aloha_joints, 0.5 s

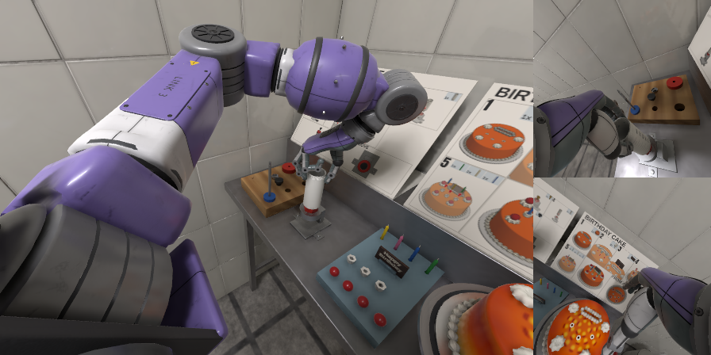R joints 139 33 -61 108 -100 112 -111, 477 -85 385, 0 0 -100, 100 0 0, 96, tips 15 -12 123, 21 106 124, 4 106 125, -13 107 122. L joints 150 51 -121 98 95 -115 162, 466 351 178, 0 0 -100, 54 -84 0, 35, tips 15 -23 124, 24 -74 125, 6 -73 124, -10 -40 63. Torso joints 362. Base. Head 58 35. Camera 153 75 458, 43 69 -58, 85 -53 0
[2.615, 0.888, -2.111, 1.707, 1.667, -2.014, 2.827, 0.37, 0.015, -0.023, 0.124, 0.024, -0.074, 0.125, 0.006, -0.073, 0.124, -0.010, -0.040, 0.063, 2.427, 0.573, -1.058, 1.881, -1.754, 1.958, -1.941, 1.00, 0.015, -0.012, 0.123, 0.021, 0.106, 0.124, 0.004, 0.106, 0.125, -0.013, 0.107, 0.122, 0.362, 0.000, 0.000, 0.000, 1.013, 0.617]

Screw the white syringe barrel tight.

[2.709, 1.095, -2.118, 2.074, 1.278, -1.830, 2.186, 0.22, 0.017, -0.045, 0.118, 0.023, -0.061, 0.123, 0.006, -0.062, 0.122, -0.010, -0.041, 0.058, 2.427, 0.572, -1.059, 1.881, -1.754, 1.958, -1.941, 1.00, 0.015, -0.012, 0.123, 0.021, 0.106, 0.124, 0.004, 0.106, 0.125, -0.013, 0.107, 0.122, 0.362, 0.000, 0.000, 0.000, 1.012, 0.618]
